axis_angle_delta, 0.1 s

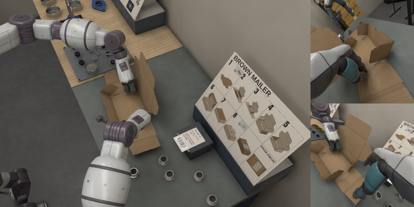R 705 -173 138, 2 21 -98, 93 37 10, 69, tips 22 -3 153, 21 118 155, 8 55 94. L 783 128 24, 12 -2 -99, 8 100 -1, 0, tips 22 -46 153, 31 -61 154, 6 -66 154. Base. Camera 488 -785 1201, 26 53 -81, 90 -44 0

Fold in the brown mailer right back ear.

right position: -0.8 -1.8 -0.9; rotation: 0.55 0.45 -0.70 8.5; gripper: 6.8; thumb: 0.0 0.0 0.0; index: 0.0 0.0 0.0; middle: 0.0 0.0 0.0
left position: 0.0 0.1 -2.2; rotation: 0.70 0.59 -0.40 0.4; gripper: 0.0; thumb: 0.4 -3.1 -1.3; index: -0.3 1.8 -0.9; middle: 0.1 0.9 -0.5
base: 0.0 0.0 0.0
